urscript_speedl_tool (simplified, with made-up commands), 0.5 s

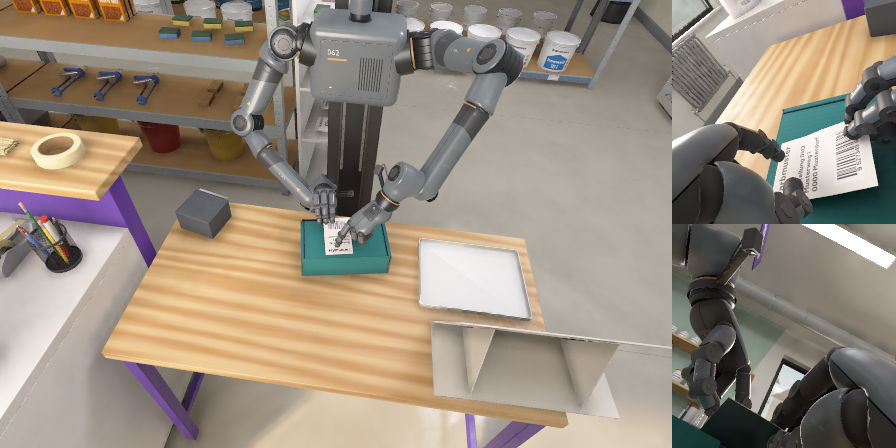R 11 847 800, 7 22 -97, -8 -97 -23, 0, tips 17 42 123, 24 52 124, 6 53 124, -13 48 121. L 92 847 737, -4 99 10, 81 -3 58, 3, tips 35 -56 109, 29 -110 121, 6 -41 64, -13 -37 59. Base. Camera 1752, 3 73 68, 100 -3 0

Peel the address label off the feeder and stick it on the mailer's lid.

right: speedl(in_tool([0.000, 0.000, 0.000, 0.00, 0.00, 0.00]), a=5)
right: rq_move(254)
right: set_thumb([0.004, -0.001, 0.002])
right: set_index([0.000, 0.000, 0.000])
right: set_middle([0.000, -0.002, -0.001])
right: set_ring([0.000, 0.000, 0.000])
left: speedl(in_tool([-0.002, 0.007, 0.025, 0.00, 0.00, 0.00]), a=5)
left: rq_move(247)
left: set_thumb([0.000, 0.000, 0.000])
left: set_index([0.000, 0.000, 0.000])
left: set_middle([0.000, 0.000, 0.000])
left: set_ring([0.000, 0.000, 0.000])
set_base([0.000, 0.000, 0.000])
